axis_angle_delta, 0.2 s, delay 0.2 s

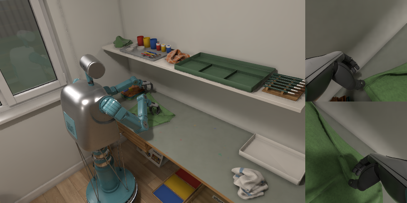R 539 -83 819, 0 0 -100, 95 -30 0, 23, tips 15 28 124, 21 66 125, 4 66 126. L 730 192 878, 28 -2 -96, -96 8 -28, 37, tips 15 -21 125, 21 -73 126, 4 -72 126. Base. Camera -426 -1248 1875, 54 66 -52, 74 -67 -9

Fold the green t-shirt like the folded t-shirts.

right position: 0.0 0.0 -0.3; gripper: 1.4; thumb: 0.1 0.8 -0.1; index: 0.0 -0.6 -0.1; middle: 0.0 -0.3 -0.1
left position: 0.0 0.0 0.0; gripper: 3.6; thumb: 0.0 0.0 0.0; index: 0.0 0.1 0.0; middle: 0.0 0.1 0.0
base: 0.0 0.0 0.0
